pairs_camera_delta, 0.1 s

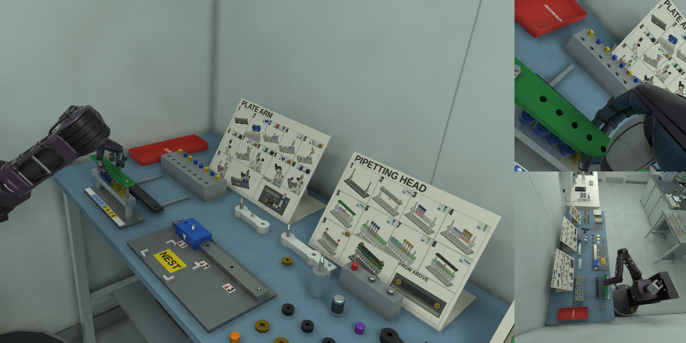R -443 -11 1419, -5 90 44, 77 -24 59, 28, tips 12 18 104, 20 58 105, 5 58 105, -9 35 47, -18 35 43. Base. Camera 800, 7 -89 -45

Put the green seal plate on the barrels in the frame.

position x=+1 y=+0 z=+2 rotation rx=+0.0 ry=+0.0 rz=+0.0 grip=-14 thumb thumb_x=+2 thumb_y=+12 thumb_z=-3 index index_x=-1 index_y=-6 index_z=-1 middle middle_x=+0 middle_y=-5 middle_z=-1 ring ring_x=+0 ring_y=+0 ring_z=+0 little little_x=+0 little_y=+0 little_z=+0 | base forward=+0 left=+0 turn_left=+0.0
